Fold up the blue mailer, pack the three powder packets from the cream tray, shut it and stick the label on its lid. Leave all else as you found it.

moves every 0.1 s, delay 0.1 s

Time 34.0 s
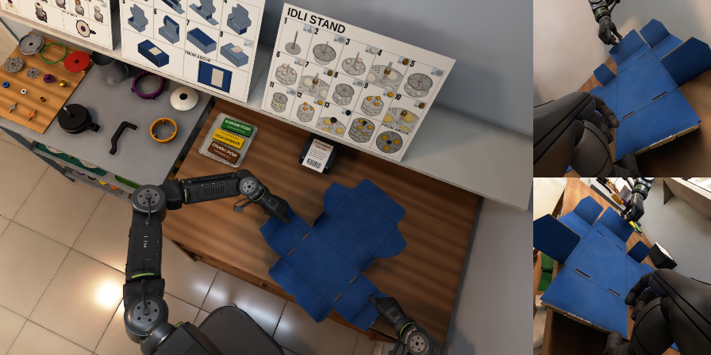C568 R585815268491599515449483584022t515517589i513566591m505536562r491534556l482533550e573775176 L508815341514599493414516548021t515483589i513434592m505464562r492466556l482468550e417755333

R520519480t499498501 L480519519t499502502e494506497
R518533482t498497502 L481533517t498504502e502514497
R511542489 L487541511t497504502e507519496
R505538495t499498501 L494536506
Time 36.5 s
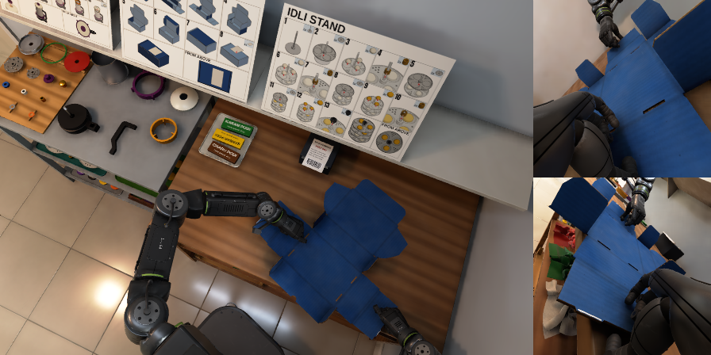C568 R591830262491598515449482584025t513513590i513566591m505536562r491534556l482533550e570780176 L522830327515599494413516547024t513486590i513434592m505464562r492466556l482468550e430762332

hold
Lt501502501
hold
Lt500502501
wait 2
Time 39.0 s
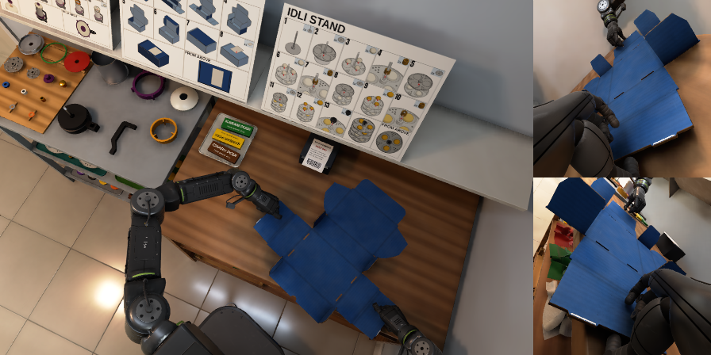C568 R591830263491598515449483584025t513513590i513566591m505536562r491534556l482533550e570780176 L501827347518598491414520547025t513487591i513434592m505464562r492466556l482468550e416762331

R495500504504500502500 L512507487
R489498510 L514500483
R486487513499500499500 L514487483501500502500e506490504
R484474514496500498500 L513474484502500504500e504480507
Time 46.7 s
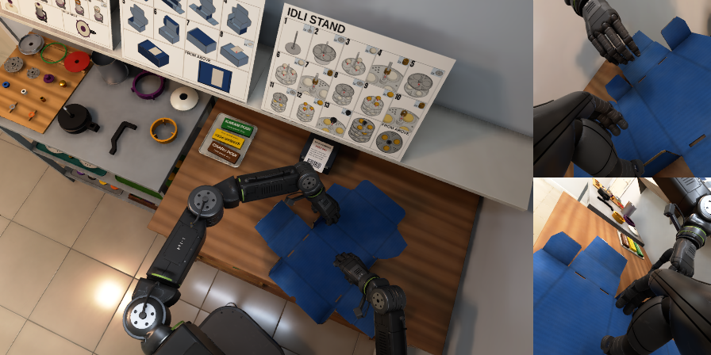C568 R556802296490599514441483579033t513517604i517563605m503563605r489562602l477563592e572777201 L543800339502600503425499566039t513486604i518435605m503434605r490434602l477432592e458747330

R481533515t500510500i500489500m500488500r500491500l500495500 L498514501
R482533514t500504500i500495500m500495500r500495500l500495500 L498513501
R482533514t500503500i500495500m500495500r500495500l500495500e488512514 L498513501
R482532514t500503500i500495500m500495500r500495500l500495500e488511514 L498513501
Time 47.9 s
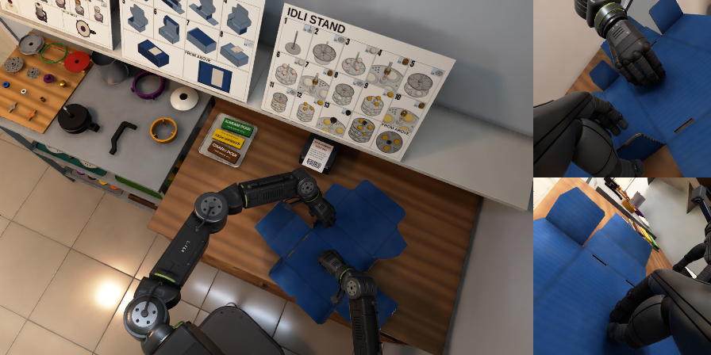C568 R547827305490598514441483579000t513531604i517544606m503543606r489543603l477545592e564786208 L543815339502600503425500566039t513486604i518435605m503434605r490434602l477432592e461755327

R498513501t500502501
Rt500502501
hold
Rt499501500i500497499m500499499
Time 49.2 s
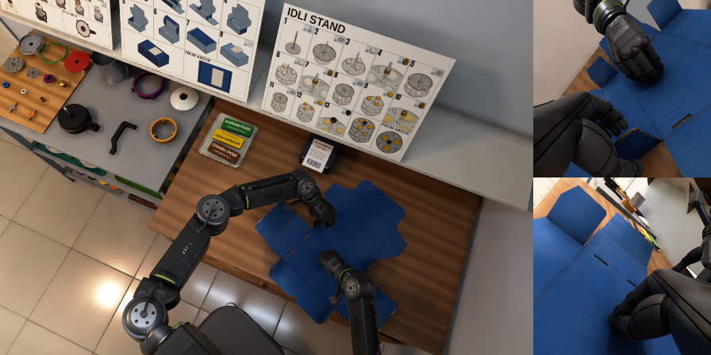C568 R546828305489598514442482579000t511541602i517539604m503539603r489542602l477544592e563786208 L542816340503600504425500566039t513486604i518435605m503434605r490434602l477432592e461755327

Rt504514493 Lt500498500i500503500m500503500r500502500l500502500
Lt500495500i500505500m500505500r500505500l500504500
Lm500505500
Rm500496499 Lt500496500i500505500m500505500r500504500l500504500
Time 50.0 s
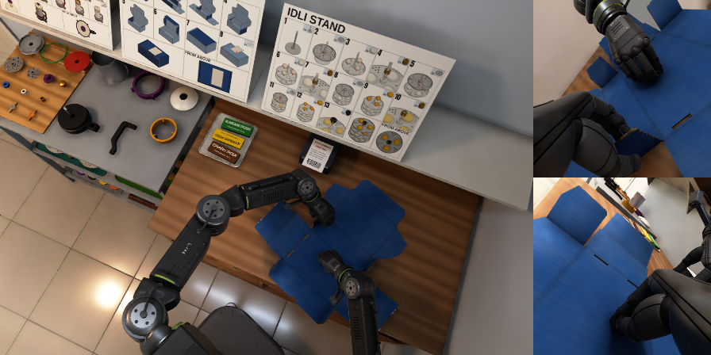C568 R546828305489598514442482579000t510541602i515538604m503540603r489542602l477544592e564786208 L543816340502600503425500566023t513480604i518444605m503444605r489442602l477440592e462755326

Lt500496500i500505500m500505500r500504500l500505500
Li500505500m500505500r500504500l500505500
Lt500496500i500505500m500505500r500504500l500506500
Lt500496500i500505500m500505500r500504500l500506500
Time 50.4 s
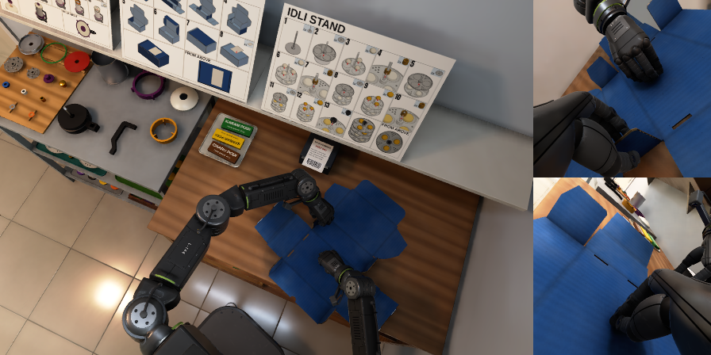C568 R546828305489598514442482579000t510541602i515538604m503540603r489542602l477544592e564786208 L543816340502600503425500566013t513476604i518450605m503450605r489447602l477446592e462755327

Lt500496500i500505500m500505500r500504500l500506500
Lt500496500i500505500m500505500r500504500l500506500
Lt500496500i500505500m500505500r500504500l500506500
Lt500496500r500505500l500505500
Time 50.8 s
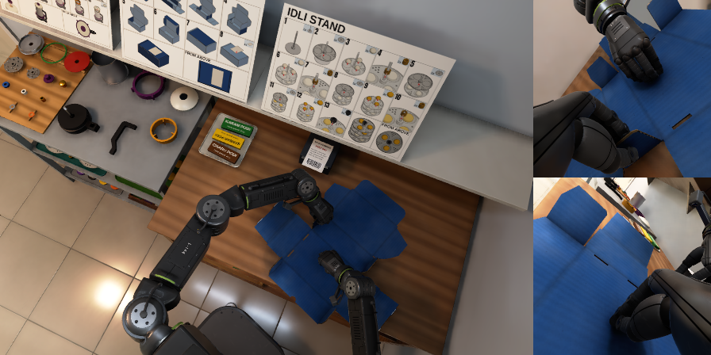C568 R546828305489598514442482579000t510541602i515538604m503540603r489542602l477544592e564786208 L543816340502600503425500566003t513471604i518456606m503456606r489451602l476453592e462755327

Lt500496500r500505500
Lt500492497i500505498m500503498r500508500l501505500
Lt502478490i499513494m500507496r500507500
Lt505466480i498519489m501511493
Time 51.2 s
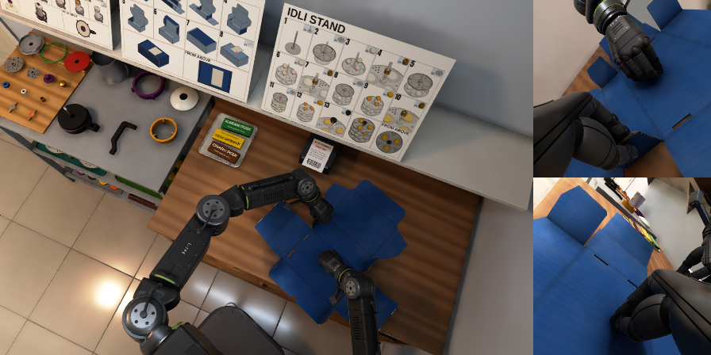C568 R546828305489598514442482579000t510541602i515538604m503540603r489542602l477544592e564786208 L543816340502600503425500566000t513470604i517459605m503458605r489458603l477458592e462755327

Lt506464478i498520489r502507497
Lt506464478i499520489m502511494r502508496
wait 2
L500500500
L501500499
hold
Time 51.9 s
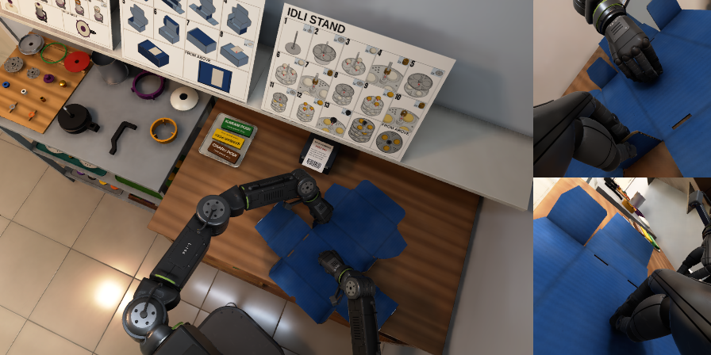C568 R546828305489598514442482579000t510541602i515538604m503540603r489542602l477544592e564786208 L543816340503600503426500567000t513469604i517459605m502458605r488458603l477460592e462755326

hold
hold
L498499494505499495500
L495497488510499491500
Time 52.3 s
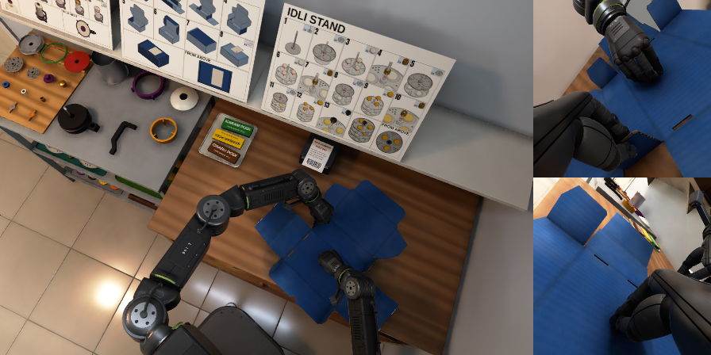C568 R546828305489598514442482579000t510541602i515538604m503540603r489542602l477544592e564786208 L543816340503600504426500567000t513469604i517460605m502459605r488458603l477460592e461755327

L491497484514499487500
L488498482516500485500i498519490r503509496l501502499
L487500482516500484500
L486502482516500484500
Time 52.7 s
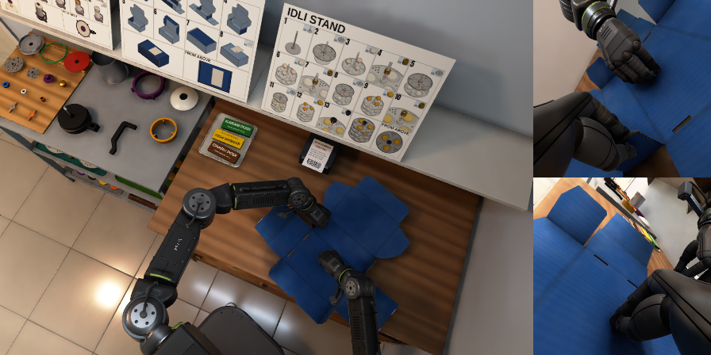C568 R546828305489598514441482579000t510541602i516538604m503540603r489542602l477544592e564786208 L541815337516597520425499566000t512469604i517460605m502459605r489458603l477460592e447753332

L483505480515500485500e467490508
L481508478514500485500
L478513475512501487500
L477520474509501490500
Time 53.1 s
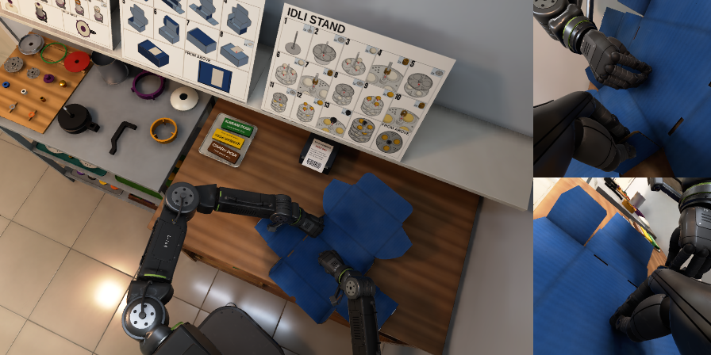C568 R546828305489598514442482579000t510541602i516538604m503540603r489542602l477544592e563786208 L537815332533587538425500566000t511469604i517460605m502459605r490459603l476461592e436750335

L478528476505501494500
L481533481t509463477i498518490m502509495r501507496l507502499
L488527488
L494517495l502503499
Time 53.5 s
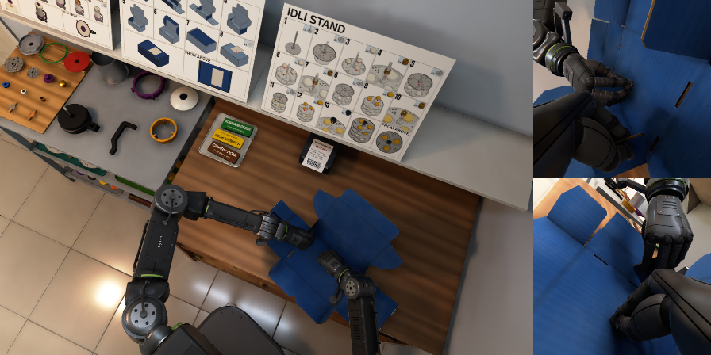C568 R546828305490598514442482579000t510541602i515538604m503540603r489542602l477544592e563786209 L531822325540581543426501567000t510469604i517460605m502460604r490459602l478459592e430758333

L503500503498499501500t510463477m502508496r500506496l498502499
L509486510496499503500
L515479516493499506500
L518477520491499509500t508471486i499514493m502507496r501505498e531452506
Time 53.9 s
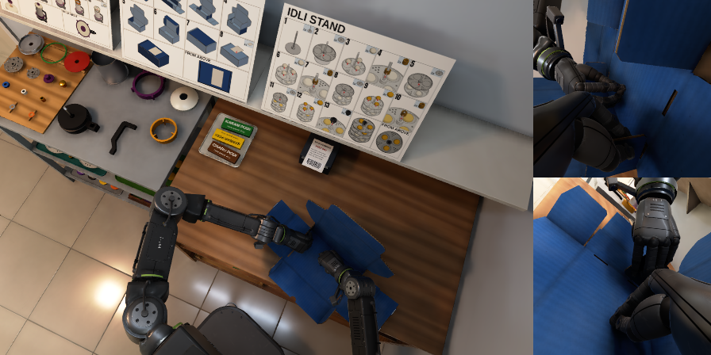C568 R546828305490598514442482579000t510541602i515538604m503540603r489542602l477544592e563786208 L531821325539582542426501567000t510469604i517460605m502459605r489459602l477459592e432754334

L515482517492499508500t502489497i499505498m501503499r501502499l501501500e527463503
L511488512494499505500t499501500i500499500m500500499r501500500l502500500e518477501
L505493506m500499499r500499499l502499500
L502493502498500501500m500500499r501500499l501500500
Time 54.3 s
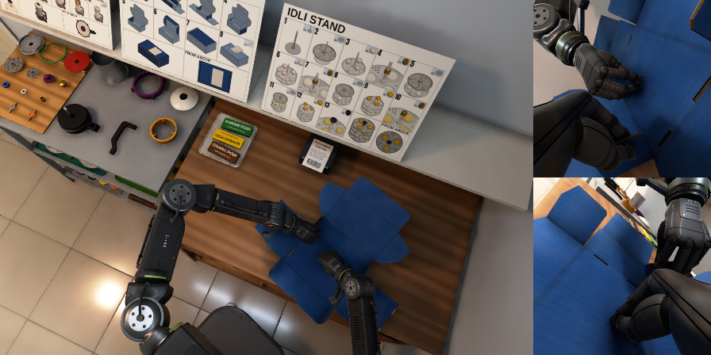C568 R546828305489598514441482579000t510541602i516538604m503540603r489542602l477544592e564786208 L535816330532588535425501566000t511472605i517459605m502458605r489458602l477458592e439744335

L500483500496500503500t500499499l501499500
L497471497494500505500t500502499i500496500m500496500r500496500l500496500
L487468488495500505500t501508499i500488500m499489500r500491500l499487500
L476472477t502503500i500493500m500492500r500493500l499492499
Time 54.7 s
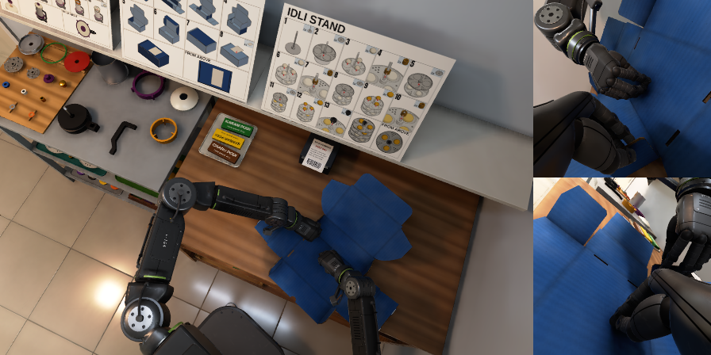C568 R546828305490598514442482579000t510541602i516538604m503540603r489542602l477544592e564787208 L535810329529591531425501566003t510473604i517457605m502456605r489456602l478456592e437741336

L466480468t502506501i500490501m501491501r500491500l500491499e472476502
L460487461500500500500t501508501i500489501m500490501r500492500l500490500
L458493457501500499500t501512500i500485500m501486500r500488500l498485500
L457497455t501509500r500489500l500489500
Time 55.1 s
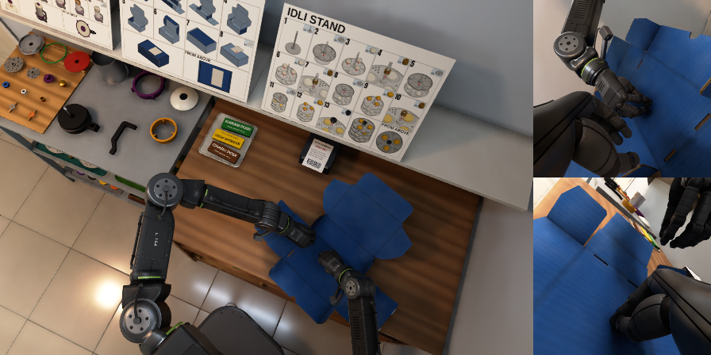C568 R546828305490598514442482579000t510541602i516538604m503540603r489542602l477544592e563786208 L524803319527591530425501566025t512481604i517443606m502444605r489445602l477442592e427735336

L457500455501500499500t501504500r500491500l500493499
L460501458501500499500m501497500
L472501470
L485501483l500499500
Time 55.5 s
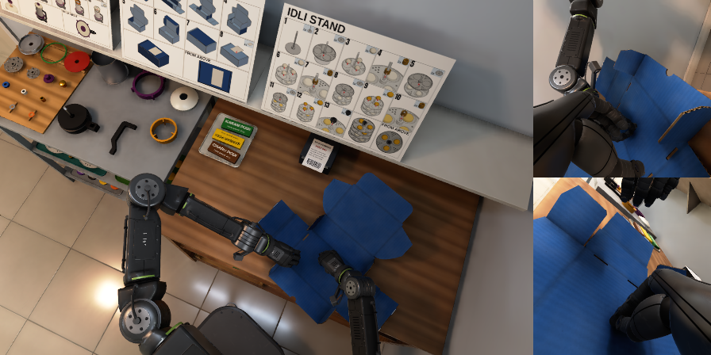C568 R546828305490598514442482579000t510541602i516538604m503540603r489542602l477544592e563786208 L510803305529590532425501566040t513487604i517435605m503435605r489435602l477433591e416739335

hold
hold
hold
hold
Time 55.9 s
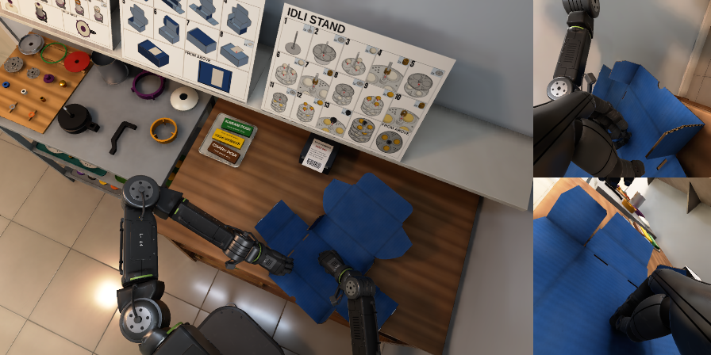C568 R546828305490598514442482579000t510541602i516538604m503540603r489542602l477544592e563786208 L508803303529590532425501566040t513487604i517435605m503434605r489434602l477432591e415739335

hold
hold
L501501500
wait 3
L500515501
L500529501
L500535501
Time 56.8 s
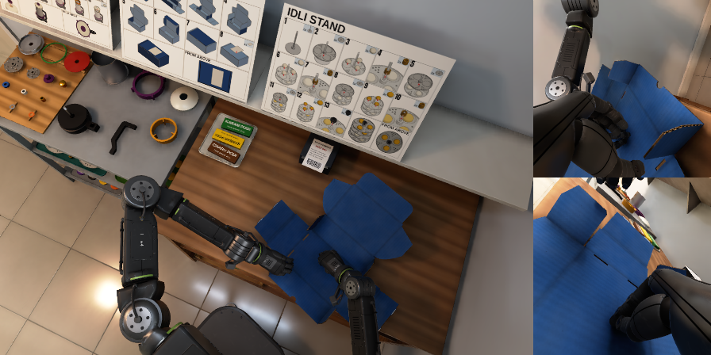C568 R546828305490598514442482579000t510541602i516538604m503540603r489542602l477544592e563786208 L508806303529590532425501566040t513487604i517435605m503434605r489434602l477432591e416741335

L500530501
L500524500
L500520501
L500513500
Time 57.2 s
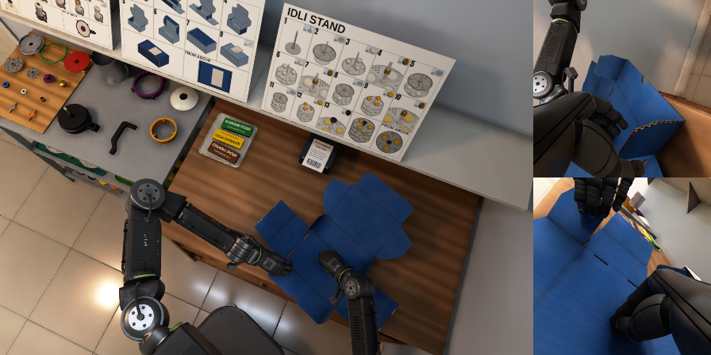C568 R546828305490598514442482579000t510541602i516538604m503540603r489542602l477544592e563786208 L508815303529590532425501566040t513487604i517435605m503434605r489434602l477432591e417747335

hold
hold
L501501500
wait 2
Lt500495500i500505500m500505500r500505500l500506500
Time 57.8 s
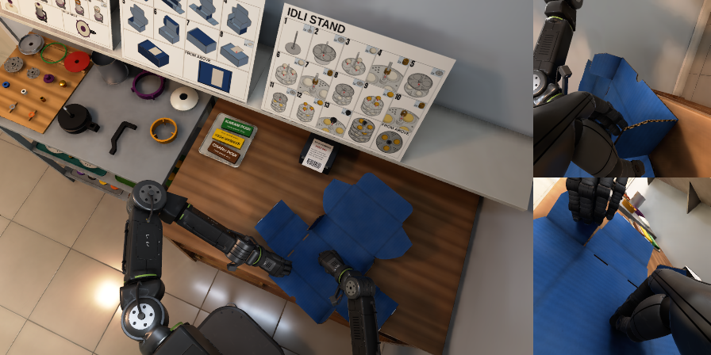C568 R546828305490598514442482579000t510541602i516538604m503540603r489542602l477544592e563786208 L508817303529590532425501566040t513487604i517435605m503434605r489434602l477432591e417748334

hold
L500500500t500495500l500506500
Lt500496500i500504500m500505500r500504500l500505500
Lt500496500i500504500r500504500l500505500
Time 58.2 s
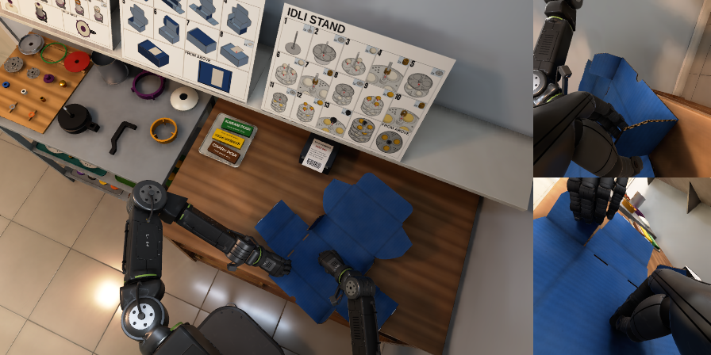C568 R546828305490598514442482579000t510541602i516538604m503540603r489542602l477544592e563786208 L508817303529590532425501566030t513482605i517440605m503440605r489439602l477439591e417748334

Lt500496500i500504500m500505500r500504500l500505500
Lt500496500i500504500m500505500r500504500l500505500
Lt500496500i500504500m500505500r500504500l500505500
Lt499495500i500504500m500505500r500504500l500505500
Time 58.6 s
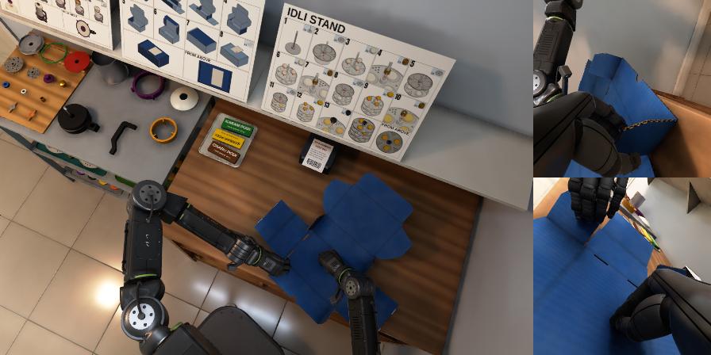C568 R546828305490598514442482579000t510541602i516538604m503540603r489542602l477544592e563786208 L508817303529590532425501566020t513478605i517445605m503446605r489445602l477445592e417748334

Li500505500m500505500r500504500l500504500
Lt500495500i500505500m500505500r500504500l500504500
Lt500495500i500505500m500505500r500504500l500504500
Lt500495500i500505500m500505500r500504500l500504500
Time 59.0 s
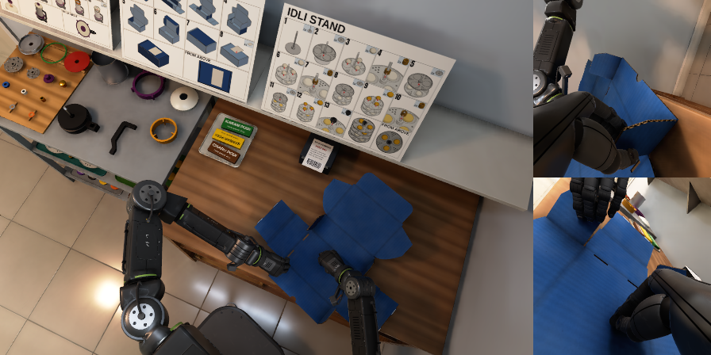C568 R546828305490598514442482579000t510541602i516538604m503540603r489542602l477544592e563786208 L508817303529590532425501566008t513472605i517451605m503452605r489449602l477450592e417748334

Lt500495500i500505500m500505500r500504500l500505500
Lt500495500i500505500m500505500r500504500l500505500
Lt500495500i500505500r500504500
Lt501486494i500507497m500503498r500507500l500504500
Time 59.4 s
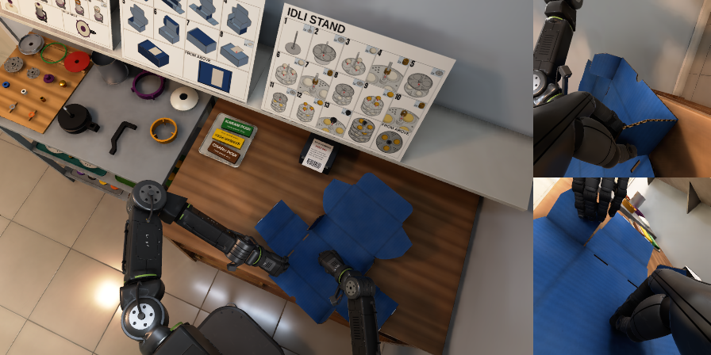C568 R546828305490598514442482579000t510541602i516538604m503540603r489542602l477544592e563786208 L508817303529590532425501566001t513469605i517456606m503456606r489454602l477456592e417748334

Lt504472485i499514493m501507495
Lt506462475i499519488m501510493r501508498
Lt506464476i498518489
Lt506464476i498519489m500511494r502508496l500501500
Lt506464477
